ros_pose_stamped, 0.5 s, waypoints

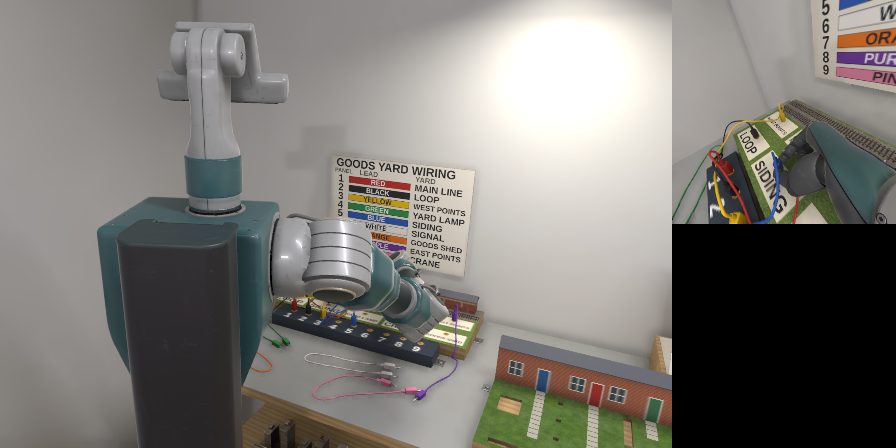R 680 -133 56, -20 73 -66, 97 26 -1, 0, tips 16 37 124, 16 58 125, 7 45 63, -10 43 56, -22 42 51. Camera -616 -199 675, 95 4 -30, 5 -100 2
pose: {position: {x: 0.6800, y: -0.1334, z: 0.0561}, orientation: {x: -0.557, y: -0.720, z: -0.248, w: 0.330}}
gripper: {position: 0.0000}
thumb: {thumb_x: 0.0156, thumb_y: 0.0370, thumb_z: 0.1238}
index: {index_x: 0.0162, index_y: 0.0579, index_z: 0.1252}
middle: {middle_x: 0.0065, middle_y: 0.0453, middle_z: 0.0630}
ring: {ring_x: -0.0101, ring_y: 0.0433, ring_z: 0.0557}
little: {little_x: -0.0219, little_y: 0.0418, little_z: 0.0507}

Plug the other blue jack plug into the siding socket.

pose: {position: {x: 0.6782, y: -0.1337, z: 0.0455}, orientation: {x: -0.558, y: -0.721, z: -0.247, w: 0.330}}
thumb: {thumb_x: 0.0176, thumb_y: 0.0590, thumb_z: 0.1148}
index: {index_x: 0.0202, index_y: 0.0359, index_z: 0.1152}
middle: {middle_x: 0.0065, middle_y: 0.0454, middle_z: 0.0630}
ring: {ring_x: -0.0102, ring_y: 0.0436, ring_z: 0.0556}
little: {little_x: -0.0213, little_y: 0.0413, little_z: 0.0511}
